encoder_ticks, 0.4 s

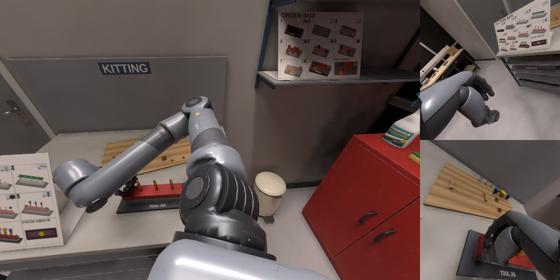R joints 50 86 -66 131 61 -106 149, 458 -358 927, 0 0 -100, -1 -100 0, 26, tips 17 26 123, 25 67 125, 6 68 125, -13 40 66. L joints 76 126 -60 142 105 -51 25, 450 301 1128, 0 0 -100, -96 29 0, 32, tips 17 -22 124, 26 -71 124, 6 -71 124, -13 -40 67. Torso joints 644. Base. Head -77 36. Camera 70 -85 1414, 18 -78 -59, -98 -22 0
2620,3022,1299,3541,2742,837,3742,26,17,26,123,25,67,125,6,68,125,-13,40,66,2911,3481,1362,3667,3246,1463,2327,32,17,-22,124,26,-71,124,6,-71,124,-13,-40,67,644,0,0,2048,1169,2463

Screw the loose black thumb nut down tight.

2620,3023,1300,3542,2743,837,3743,4,19,48,118,24,55,122,6,56,121,-13,40,65,2911,3481,1362,3667,3246,1463,2327,32,17,-22,124,26,-71,124,6,-71,124,-13,-40,66,644,0,0,2048,1169,2463
